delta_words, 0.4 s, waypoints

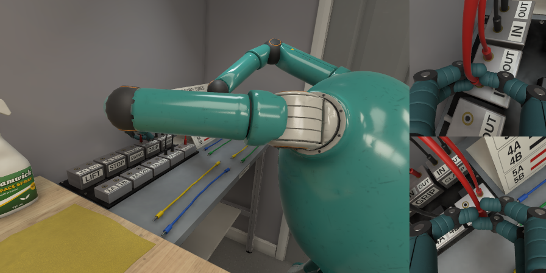R -44 285 912, -39 76 52, 88 15 45, 0, tips 0 -8 130, 12 10 133, -12 0 128. L -253 330 909, -4 69 72, 94 27 -21, 0, tips 0 10 129, 12 2 128, -12 -12 131. Base. Camera 1262, 1 33 94, 100 -3 0

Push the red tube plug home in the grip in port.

R left 1 down 1t500512491i500484491m500498499 L down 18 tipaway 0t500482487i500512492m500519489 B500500500
